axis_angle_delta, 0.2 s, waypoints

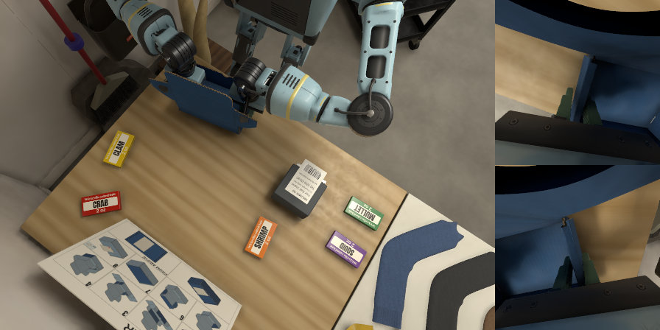R 348 -120 828, 0 0 -100, 9 -100 0, 19. L 329 86 840, 1 0 -100, 10 -100 0, 19. Base. Camera 742 265 1766, -27 -10 -96, -48 88 4

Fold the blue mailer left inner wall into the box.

right position: 0.0 0.0 0.0; rotation: -0.73 0.32 -0.60 0.1; gripper: 1.9
left position: 0.0 -0.2 -0.1; rotation: 0.00 0.00 1.00 0.8
base: 0.0 0.0 0.0
